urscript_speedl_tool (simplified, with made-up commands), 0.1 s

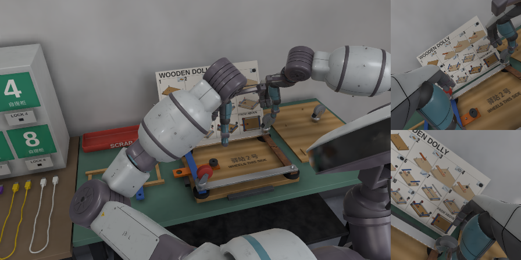R 262 613 1020, 0 100 0, -25 0 97, 55, tips 21 20 153, 30 96 154, 6 95 155. L 55 558 816, 0 100 0, 25 0 -97, 119, tips 21 14 152, 30 -130 154, 6 -130 154. Base. Camera 771, -1 57 82, 100 3 0

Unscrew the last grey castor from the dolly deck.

right: speedl(in_tool([-0.001, -0.003, 0.058, 0.00, 0.00, 0.00]), a=5)
right: rq_move(146)
right: set_thumb([0.000, 0.000, 0.000])
right: set_index([0.000, 0.017, 0.000])
right: set_middle([0.000, 0.018, 0.000])
left: speedl(in_tool([0.000, 0.000, 0.000, 0.00, 0.00, 0.00]), a=5)
left: rq_move(0)
left: set_thumb([0.000, 0.000, 0.000])
left: set_index([0.000, 0.000, 0.000])
left: set_middle([0.000, 0.000, 0.000])
set_base([0.000, 0.000, 0.00])
